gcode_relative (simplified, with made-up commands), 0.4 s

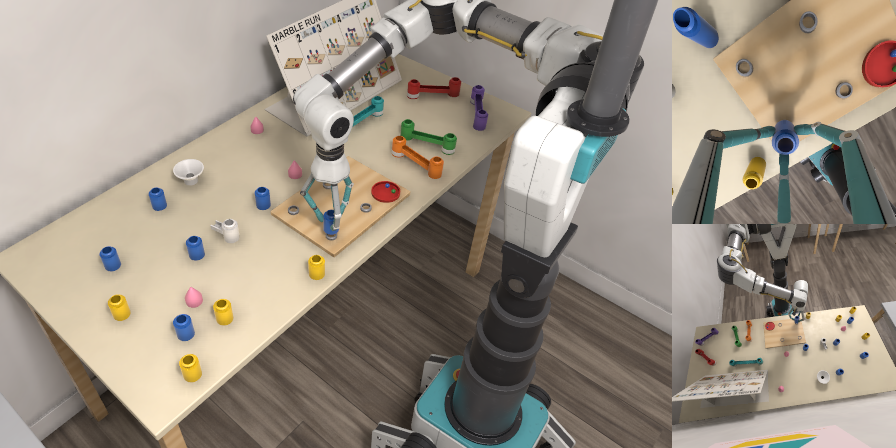R 468 32 831, 0 0 -100, -92 -38 0, 30, tips 0 -20 198, 20 11 199, -18 11 199. Base. Camera -172 850 1873, 43 -56 -71, -79 -61 0

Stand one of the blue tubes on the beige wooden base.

G91 G1 X0.0 Y0.4 Z-14.4 A-0.3 B0.5 C0.0 S15.2
